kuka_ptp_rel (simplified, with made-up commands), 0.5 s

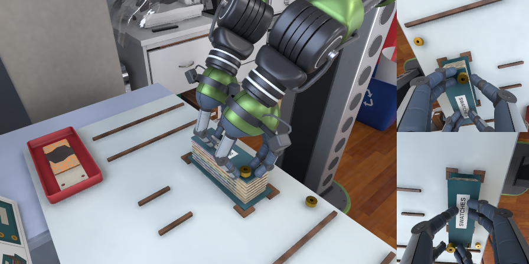R joints -46 15 58 -33 -43 -125, 462 117 94, 0 0 -100, -98 -18 0, 15, tips 0 -16 144, 12 16 146, -12 16 146. L joints 4 -5 83 21 -42 146, 481 222 98, 0 0 -100, 95 -32 0, 24, tips 0 21 145, 12 -20 146, -12 -20 146. Torso joints 815. Base. Camera 749 465 446, -46 -66 -60, -81 59 -3

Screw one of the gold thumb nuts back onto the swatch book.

R: PTP_REL {A1 0.00, A2 -0.03, A3 0.05, A4 0.00, A5 -0.01, A6 -0.01}
R: GRIP(17.9)
L: PTP_REL {A1 0.13, A2 -0.10, A3 0.06, A4 0.22, A5 0.32, A6 -0.17}
L: GRIP(15.6)
L: SET_thumb({thumb_x 0.0, thumb_y -3.8, thumb_z -0.2})
L: SET_index({index_x 0.0, index_y 3.4, index_z 0.1})
L: SET_middle({middle_x 0.0, middle_y 4.7, middle_z 0.1})
